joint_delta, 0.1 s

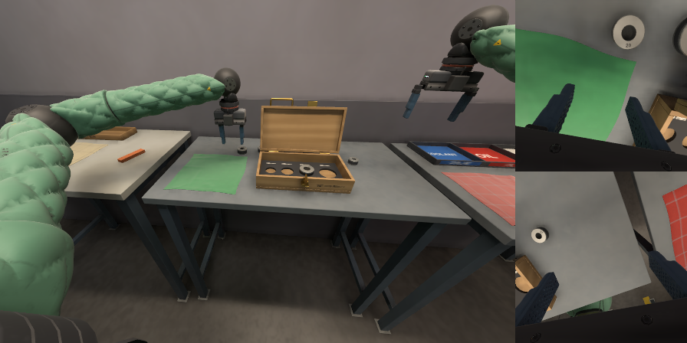R joints 97 48 -70 89 -85 115 -137, 818 -342 220, 0 0 -100, 0 -100 0, 110. L joints 102 56 -89 108 -80 98 -116, 732 298 93, -1 -1 -100, 20 -98 1, 63. Torso joints 455. Head 16 34. Camera 147 25 382, 79 23 -57, 28 -96 0

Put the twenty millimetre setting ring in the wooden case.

R499501500501500499500500 L494474488454483490476500 T501 E499500
